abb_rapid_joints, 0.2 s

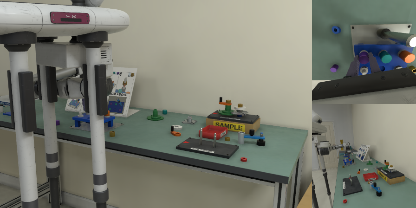R joints -117 85 81 120 90 101 152, 461 354 86, 0 0 -100, 42 -91 0, 27. Torso joints 639. Base. Camera -621 -1086 500, 73 65 -21, 67 -75 1
MoveAbsJ [-117.4,84.5,80.6,120.3,89.9,100.8,152.4], vmax, fine, tool0;
g_MoveTo 26.7;
Set_torso [639.1];
Set_base [0.0,0.0,0.0];

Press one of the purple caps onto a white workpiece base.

g_MoveTo 0.4;
Set_base [-0.3,0.1,0.0];
